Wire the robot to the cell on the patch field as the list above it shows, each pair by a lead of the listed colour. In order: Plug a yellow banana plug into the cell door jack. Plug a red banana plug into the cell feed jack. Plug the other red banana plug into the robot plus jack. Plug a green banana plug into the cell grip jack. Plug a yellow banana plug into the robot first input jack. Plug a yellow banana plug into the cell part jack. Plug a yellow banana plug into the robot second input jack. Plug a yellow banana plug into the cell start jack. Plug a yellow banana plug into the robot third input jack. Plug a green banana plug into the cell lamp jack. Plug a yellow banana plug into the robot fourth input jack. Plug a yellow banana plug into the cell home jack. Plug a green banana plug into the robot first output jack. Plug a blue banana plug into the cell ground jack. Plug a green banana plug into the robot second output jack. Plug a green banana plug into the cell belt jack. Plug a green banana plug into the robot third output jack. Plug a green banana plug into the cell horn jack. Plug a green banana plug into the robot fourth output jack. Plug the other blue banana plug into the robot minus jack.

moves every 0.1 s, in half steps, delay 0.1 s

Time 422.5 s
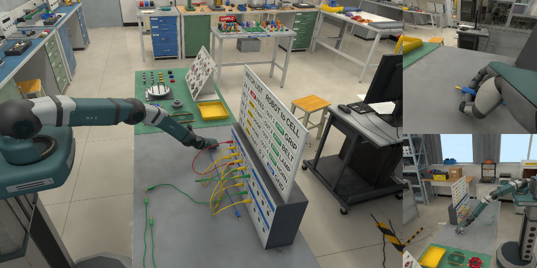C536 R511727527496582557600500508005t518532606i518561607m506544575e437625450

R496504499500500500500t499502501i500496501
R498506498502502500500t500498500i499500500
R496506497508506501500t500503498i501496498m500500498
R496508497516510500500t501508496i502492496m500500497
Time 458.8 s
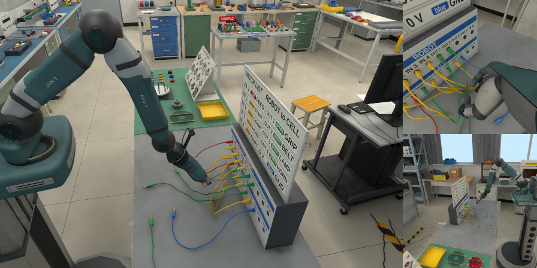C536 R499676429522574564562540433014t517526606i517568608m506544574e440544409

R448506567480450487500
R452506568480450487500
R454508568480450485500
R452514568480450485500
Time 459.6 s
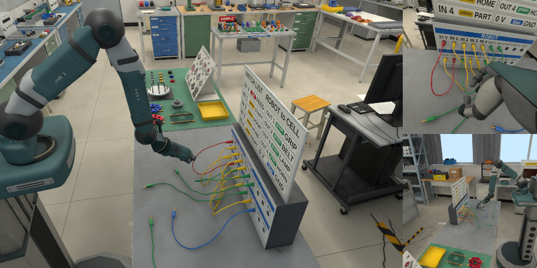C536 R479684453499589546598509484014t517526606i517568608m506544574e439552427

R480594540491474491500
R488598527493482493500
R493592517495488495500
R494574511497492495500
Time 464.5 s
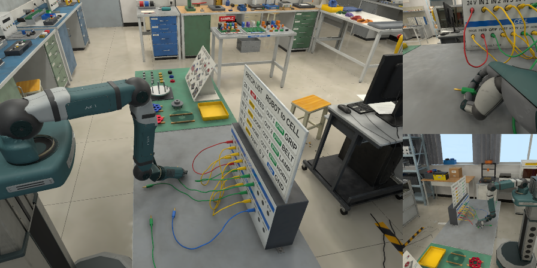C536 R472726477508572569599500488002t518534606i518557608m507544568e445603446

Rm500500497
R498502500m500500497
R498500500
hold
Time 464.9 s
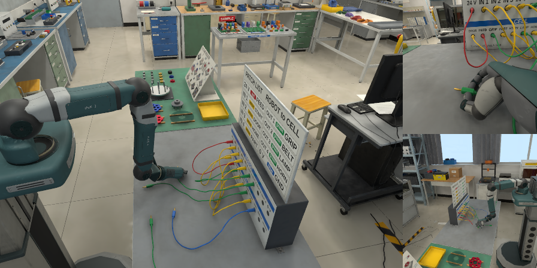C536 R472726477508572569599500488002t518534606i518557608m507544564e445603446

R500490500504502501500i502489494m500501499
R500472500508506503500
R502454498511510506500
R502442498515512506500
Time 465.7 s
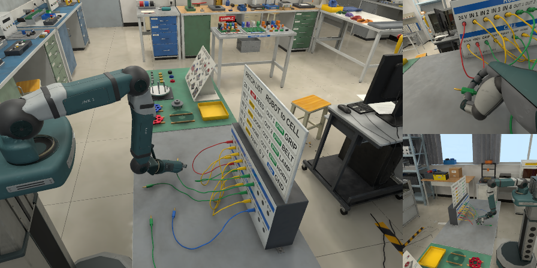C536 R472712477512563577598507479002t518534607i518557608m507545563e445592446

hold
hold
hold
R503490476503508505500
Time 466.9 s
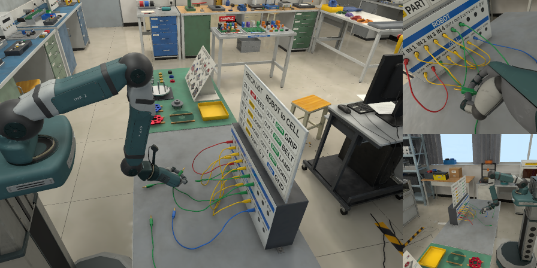C536 R481694438540552576569538438002t518534607i518557608m507545563e453572420

R561462388516548516500
R579474392512544514500
R590486396510538514500
R599498403506534513500
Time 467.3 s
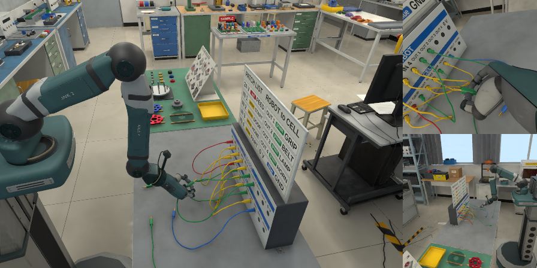C536 R496689417556550566543551425002t518534607i518557608m507545563e452562404

R603506406506530511500
R604514410504526511500
R601518416504522511500
R597526433505518509500
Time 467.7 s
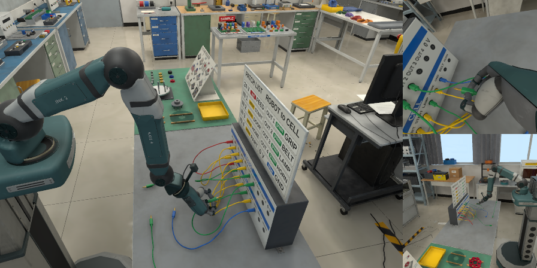C536 R517691400564552557524557422002t518534607i519557608m507545563e453564394

R592538453503512507500
R580548475501506504500
R568554494
R556556502500498502500
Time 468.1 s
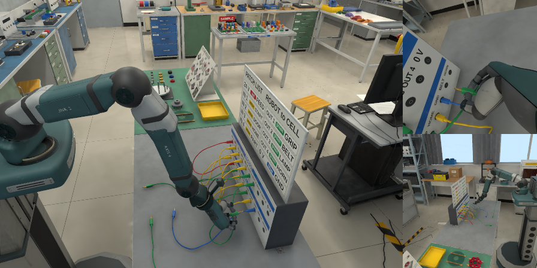C536 R534700395565553555518560422002t518534607i519557608m507545563e458576391

R548552505
R540544506
R532534505500498500500
R520520503
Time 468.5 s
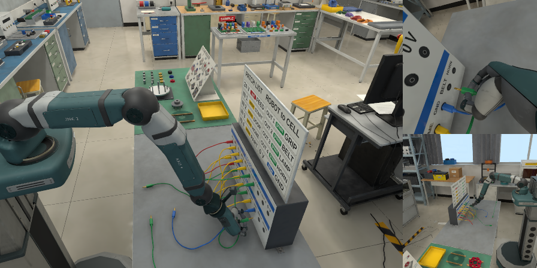C536 R543709396564553555518560422002t518534607i519557608m507545563e461588392

R510510501
hold
hold
hold
R504502499t501514492i503487492
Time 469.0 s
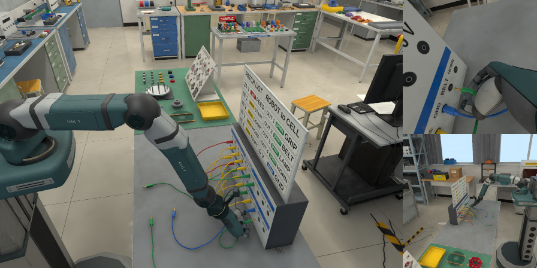C536 R544711396564554556518559422002t518534607i519557608m507545563e461590392

R508502501498498498500i503486492
R510502501499498496500t501515492
R508502503i503486491
R506504501
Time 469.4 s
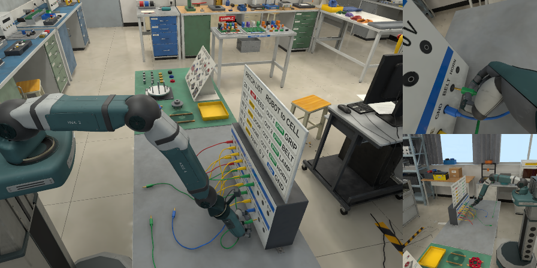C536 R546711396564553556520559422002t518534607i518557608m507545563e461592392

R506506501
R506508501
R506508503
R506508503
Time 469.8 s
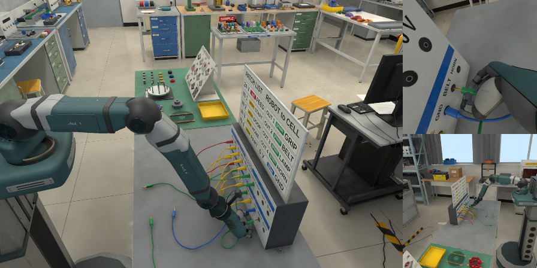C536 R547713397564553556520559422002t518534607i519557608m507545563e461594393

R506506503500500502500
R504500501501500510500
R504492499499500518500
R506488499500498524500
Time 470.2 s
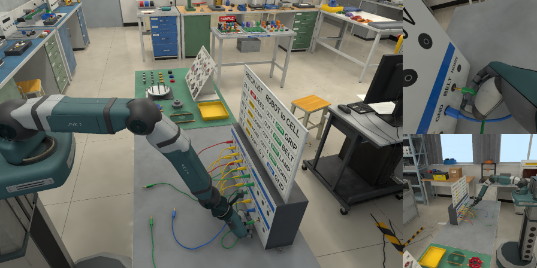C536 R548713397561556556517560422002t518534607i519557608m507545563e461594393

R506488501500498528500
R504488501500498526500
R502490500501500520500
R502492498500500512500
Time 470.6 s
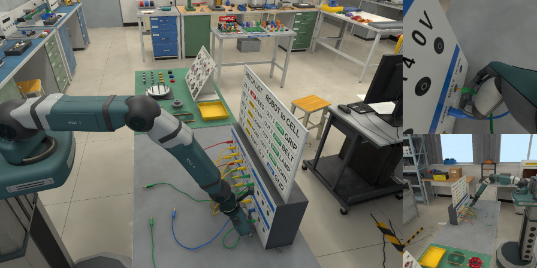C536 R548711397550566557507562422002t518534607i519557608m507545563e461592393

hold
hold
hold
hold
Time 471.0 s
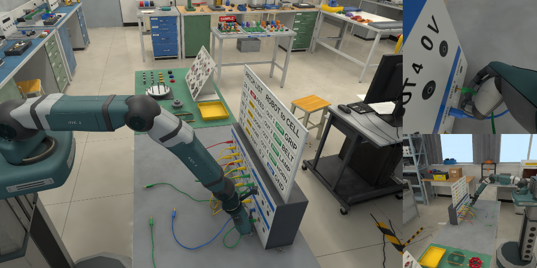C536 R548710397548567557506562422001t518534606i519557608m507545563e461592393

R506498503t502516491i503484490
R511496506t502517490i503484489
R513496506
R513498506
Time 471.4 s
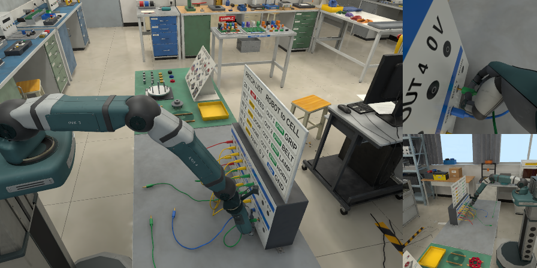C536 R549710398548567557506562422001t518535606i519557608m507545563e461593393

R515498506500500500500
R517494507
R518494505500500500500
R518494503
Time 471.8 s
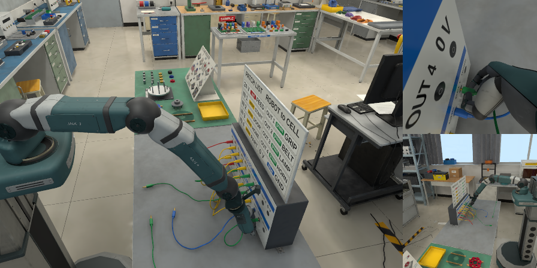C536 R551710398548567557505563422001t517535606i519557608m507545563e461594393

R516496502
R514498502t504515492i503482488
R512500504
R512500504
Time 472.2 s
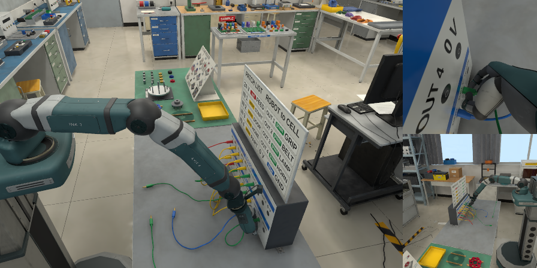C536 R552710398548567557505563422000t516536605i519557608m507545563e461595393

R514498504
hold
R508498501
R500500498
hold
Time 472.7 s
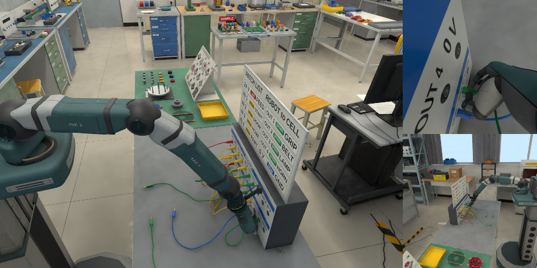C536 R552710398548567557505563422001t517535605i520557608m507545563e461595393

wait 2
Rt502508496i501490494
Rt500500499i500499500
Rt500498500i500502500
Rt500496502i500504500
Rt499491501i499511499m500499503
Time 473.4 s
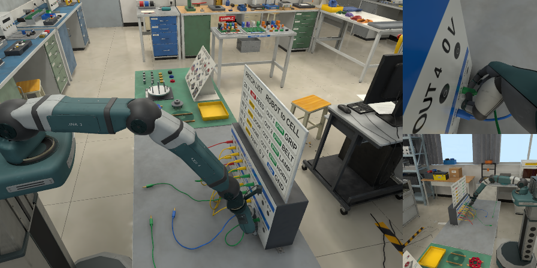C536 R552710398548567557505563422003t517534606i519559609m507545563e461595393

Rt500491501i498511499m500500506
Rt500495500i498506499m500498507
R498500500t501499500m499500506
R491492495500500498500m499500505
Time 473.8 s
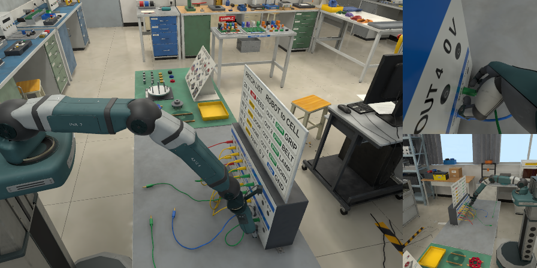C536 R552710398548567557505563422016t516525607i518569608m507543569e461595393

R478478487501502496500
R456460483497498492500m500500503
R437446487491488491500
R424436497485472492500
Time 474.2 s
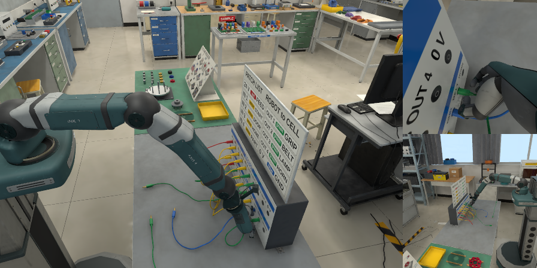C536 R546705395550565556509561421015t517526607i517568608m506543574e459582392

R414432508479460495500
R409430515474452496500
R405428516470450496500
R402430518470448496500
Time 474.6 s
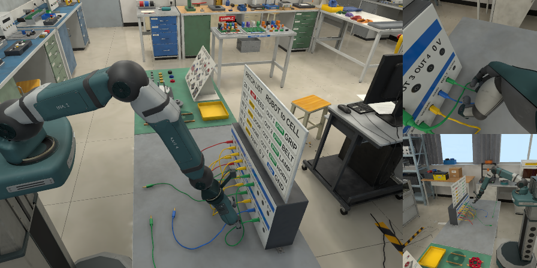C536 R528691396537573558534547419015t517526607i517568608m506543574e452561392

R400434522468446495500
R403450530466442495500
R407470541463436492500
R417494553461432492500
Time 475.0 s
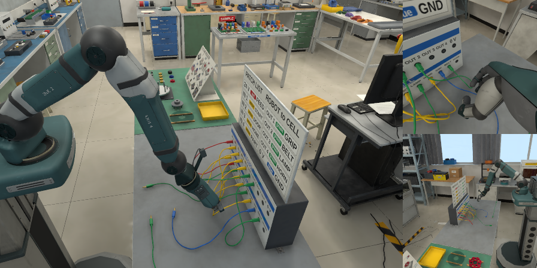C536 R507680400520584550565527429015t517526607i517568608m506543574e442546394

R428514560461430490500
R436530567461430488500
R439540570462430486500
R441544572462430486500
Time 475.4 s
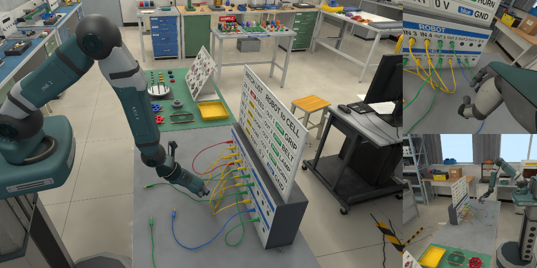C536 R492683410507595531593505465015t517526607i517568608m506543574e443548401

R443544572462430484500
R443542570462430482500
R441542570462432480500
R439540568465432479500
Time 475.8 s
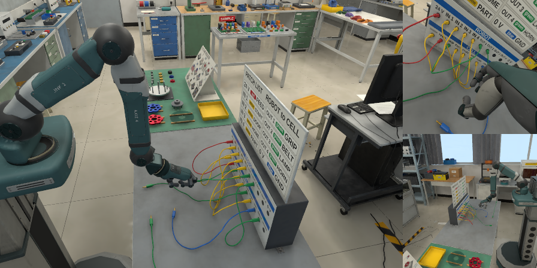C536 R480692423508599507599491514015t517526607i517568608m506543574e447556413

R436540567465432479500
R436540565463432476500
R436540563463432474500
R437538559466434471500
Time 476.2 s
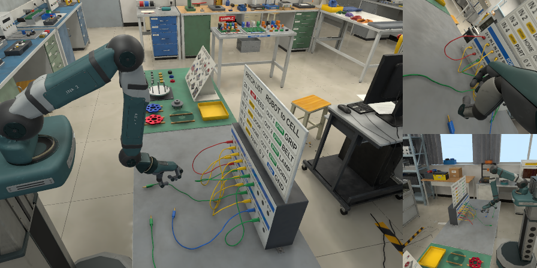C536 R468700435526596489578486561015t517526607i517568608m506543574e448567428

R437538559466434469500
R439538558468436469500
R443538554470440469500
R453532546476448472500
